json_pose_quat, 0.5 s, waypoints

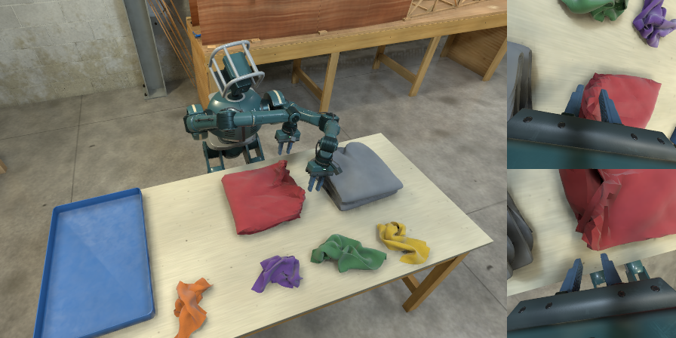R 315 159 941, 3 -14 -99, 0 -99 14, 34. L 595 178 961, 19 -26 -95, -3 -97 26, 30. Base. Camera 1342 -356 1938, -67 23 -70, 33 95 0
{"right": {"position": [0.315, 0.159, 0.941], "rotation": [0.068, 0.998, 0.000, 0.014], "gripper": 0.034}, "left": {"position": [0.595, 0.178, 0.961], "rotation": [0.132, 0.986, 0.000, 0.098], "gripper": 0.030}, "base": [0.000, 0.000, 0.000]}

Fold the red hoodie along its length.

{"right": {"position": [0.310, 0.134, 1.007], "rotation": [0.067, 0.998, 0.001, 0.015]}, "left": {"position": [0.586, 0.185, 1.017], "rotation": [0.080, 0.992, 0.002, 0.095]}}
